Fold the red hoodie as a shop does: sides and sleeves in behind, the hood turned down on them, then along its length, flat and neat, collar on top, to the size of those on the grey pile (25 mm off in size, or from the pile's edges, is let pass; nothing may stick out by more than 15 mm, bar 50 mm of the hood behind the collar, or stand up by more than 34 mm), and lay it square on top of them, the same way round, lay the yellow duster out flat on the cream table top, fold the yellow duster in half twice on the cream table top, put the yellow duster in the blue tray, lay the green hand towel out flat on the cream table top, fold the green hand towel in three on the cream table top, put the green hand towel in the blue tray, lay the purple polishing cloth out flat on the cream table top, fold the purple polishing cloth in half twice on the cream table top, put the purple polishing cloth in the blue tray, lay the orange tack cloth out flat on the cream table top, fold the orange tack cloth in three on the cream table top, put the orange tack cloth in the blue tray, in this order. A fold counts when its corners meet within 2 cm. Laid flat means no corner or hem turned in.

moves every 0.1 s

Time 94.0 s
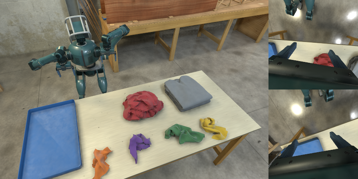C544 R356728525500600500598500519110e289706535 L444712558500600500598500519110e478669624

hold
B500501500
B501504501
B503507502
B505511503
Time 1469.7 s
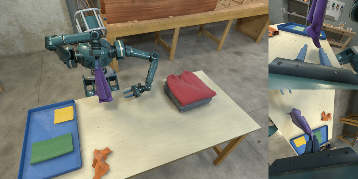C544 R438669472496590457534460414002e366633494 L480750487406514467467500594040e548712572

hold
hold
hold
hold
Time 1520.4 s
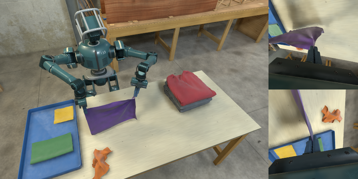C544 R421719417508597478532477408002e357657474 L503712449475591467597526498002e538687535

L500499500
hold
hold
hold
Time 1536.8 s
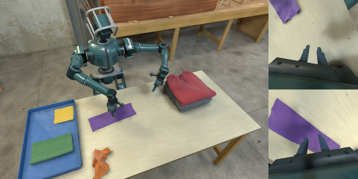C544 R463763449501600496474496403035e397677472 L545757510465593489529522593026e568697591

R511501515503516500500 L508496518503486507500
R511501515503516500500 L505498510501492504500
R512501515502516500506 L502499503500497501500
R518504516501516500500
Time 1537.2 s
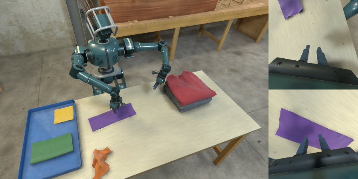C544 R467763455500600500453500411036e402676473 L547756515460591486514521597026e568696598

R525507517500517500500
R527508518499517501500
R526509518499516501500
R526509518500516500500
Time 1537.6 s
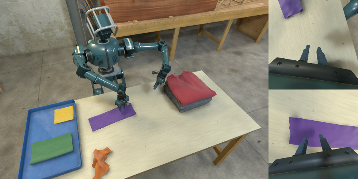C544 R479767464499600499430499429041e414678477 L547756515461591486514521597026e568696598

R526509518500517500500
R525509518499517500500e523511510
R525509519499516501500e520517509
R526509520499516501500e519522509
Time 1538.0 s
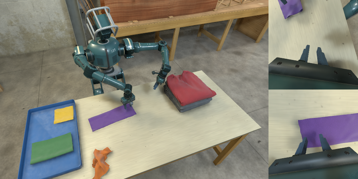C544 R490771472498600499414497449041e424684482 L547756515461591486514521597026e568696597

R524509518499515500500e517522509
R514506511500509500500 L500501500
R504501503500503500500
hold
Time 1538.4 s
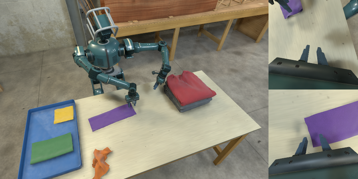C544 R497773477497600499407497462041e429690484 L547756515461591486514521597026e568697598

hold
R500507499500499500504
R499514499
R499516499500499500500
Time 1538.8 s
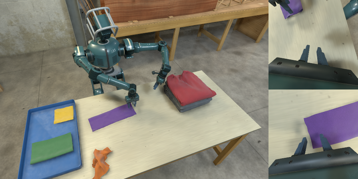C544 R496776477497600499408497462045e429692485 L547756515461591486514521597026e568697598

R498516499500499500497e498515498 Le500499500
R498516500500499500500
R498515500e497514499
R499508500
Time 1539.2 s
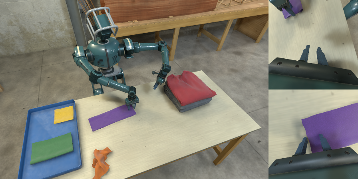C544 R496783477497600499408497460042e429698484 L547756515461591486514521597026e568696597

hold
hold
hold
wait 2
R500502500
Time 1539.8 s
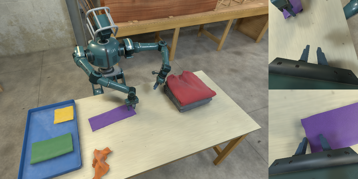C544 R495784477497600499408497460042e429698484 L547756515461591486514521597026e568696597

R500504500
R500505500
R499506500
hold
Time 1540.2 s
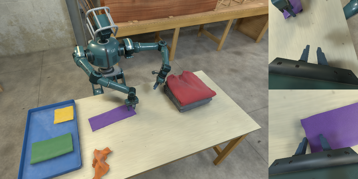C544 R496785477497600498408497461042e429699484 L547756515461591486514521597026e568696597

hold
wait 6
R499505500500499500496
R498505500
R498505500500500500494
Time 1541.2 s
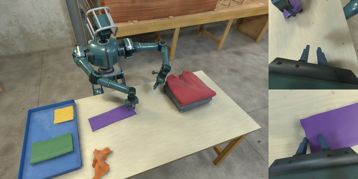C544 R495785476497600498408496460035e429699484 L547756515461591486514521597026e568696597

R497506500
R498506500501500500496
R497505500
R498505500500500500496
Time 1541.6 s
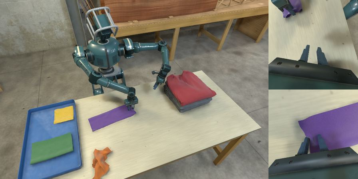C544 R494785476496600498408496461028e428699484 L547756515461591486514521597026e568696597

R497506499
R498506499500499501495
R497505499
R498505500500500500496
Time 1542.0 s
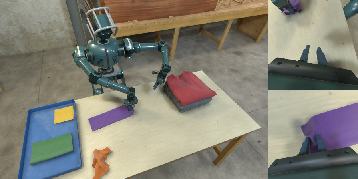C544 R494785476495600497408495460021e428699484 L547756515461591486514521597026e568696597

R497506499
R498506499500500501496
R497505499
R498506500500500500496
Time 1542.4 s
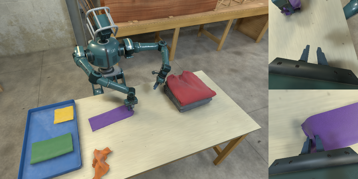C544 R493785475494600497408494460016e428698484 L547756515461591486514521597026e568696597

R497506499500500501500
hold
R498505500
hold
hold
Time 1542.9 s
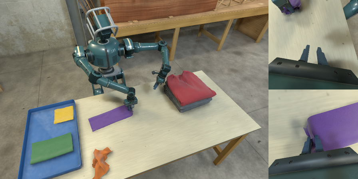C544 R493785475494600497409493460013e428698484 L547756515461591486514521597026e568696597

R499505500500500500504
hold
R499506500
R499506500501500500496
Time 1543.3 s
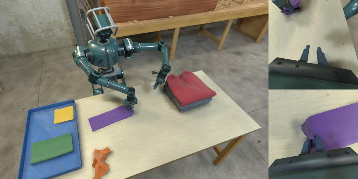C544 R492785475494600497409493460017e428698484 L547756515461591486514521597026e568696597

hold
hold
hold
hold
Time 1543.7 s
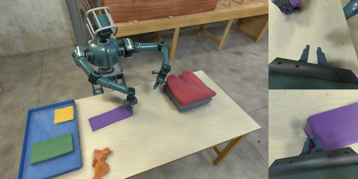C544 R492785475494600497408493460014e428698483 L547756515461591486514521597026e568696597

R499505500500500500495
hold
R499505500500500500497
R498506500500500501500
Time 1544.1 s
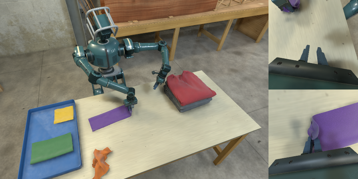C544 R492785475494600497408493460008e428698483 L547756515461591486514521597026e568696597

R497506500500500501497
R497505500500500501500
R497505499500500502500
R497506499
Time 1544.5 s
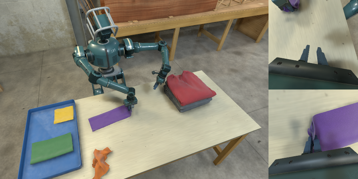C544 R492785475492600496409491460006e428698484 L547756515461591486514521597026e568696597

R497506499499500502500
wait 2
R498505500
hold
R498506500500500500490
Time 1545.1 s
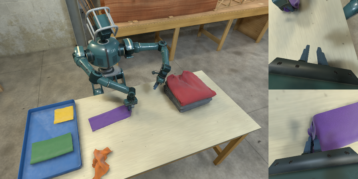C544 R492785475491599495409490460006e429698484 L547756515461591486514521597026e568696597

hold
hold
hold
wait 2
R496497499500500504500
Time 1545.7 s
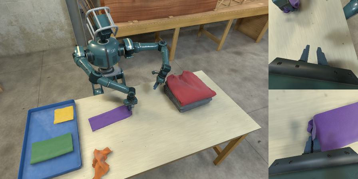C544 R492785475491600495409490460004e429698484 L547756515461591486514521597026e568696597

R494487498499500506500e502498501
R496481498498500507500
R497480499498500506500
R495482498499500504500
